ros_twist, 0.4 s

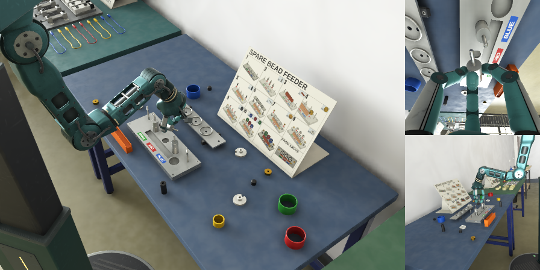R 440 -170 110, 14 24 -96, -51 85 14, 20, tips 0 -16 155, 23 13 157, 11 -6 130. Base. Camera -550 -649 1078, 69 24 -69, 32 -95 -1

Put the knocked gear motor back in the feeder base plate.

twist: {linear: {x: -0.028, y: 0.061, z: 0.033}, angular: {x: -0.58, y: 0.29, z: 0.15}}
gripper: {position: 0.005}
thumb: {thumb_x: 0.000, thumb_y: 0.000, thumb_z: 0.000}
index: {index_x: 0.000, index_y: 0.000, index_z: 0.000}
middle: {middle_x: 0.000, middle_y: 0.000, middle_z: 0.000}
cmd_vel: {linear: {x: 0.000, y: 0.000}, angular: {z: 0.000}}
